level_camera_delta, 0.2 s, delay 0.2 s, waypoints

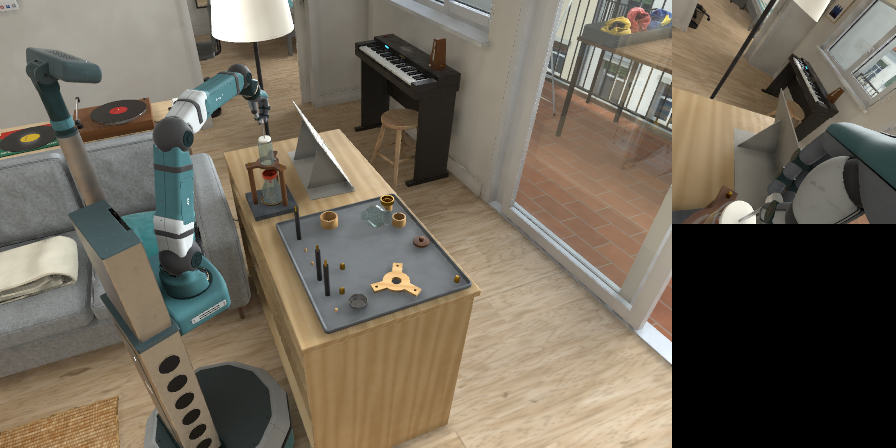R -292 723 1545, 1 100 5, 34 -5 94, 5, tips 17 35 124, 21 57 125, 4 53 125. Base. Camera 1094, -2 62 79, 100 4 0

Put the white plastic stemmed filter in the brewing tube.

R502502500498502502495t501509497i500494498m500498499 B500500500
